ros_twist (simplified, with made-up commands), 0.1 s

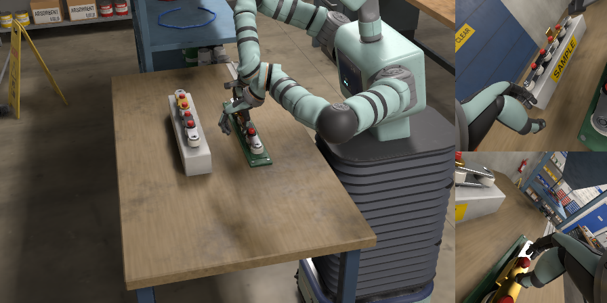R 429 -199 65, 4 -7 -100, 1 -100 7, 37, tips 13 13 105, 20 62 105, 6 63 105. L 503 101 133, 0 0 -100, -94 34 0, 30, tips 13 -18 104, 20 -60 106, 5 -61 105. Base. Camera 771 1465 936, -15 -83 -53, -98 20 -4

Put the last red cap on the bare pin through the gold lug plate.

right_twist: {linear: {x: 0.003, y: -0.003, z: 0.032}, angular: {x: 0.00, y: 0.00, z: 0.00}}
right_gripper: {position: 0.038}
right_thumb: {thumb_x: -0.004, thumb_y: 0.013, thumb_z: -0.001}
right_index: {index_x: 0.000, index_y: 0.000, index_z: 0.000}
right_middle: {middle_x: 0.000, middle_y: 0.000, middle_z: 0.000}
left_twist: {linear: {x: 0.000, y: 0.000, z: 0.000}, angular: {x: 0.00, y: 0.00, z: 0.00}}
left_gripper: {position: 0.030}
left_thumb: {thumb_x: 0.000, thumb_y: 0.000, thumb_z: 0.000}
left_index: {index_x: 0.000, index_y: 0.000, index_z: 0.000}
left_middle: {middle_x: 0.000, middle_y: 0.000, middle_z: 0.000}
cmd_vel: {linear: {x: 0.000, y: 0.000}, angular: {z: 0.00}}
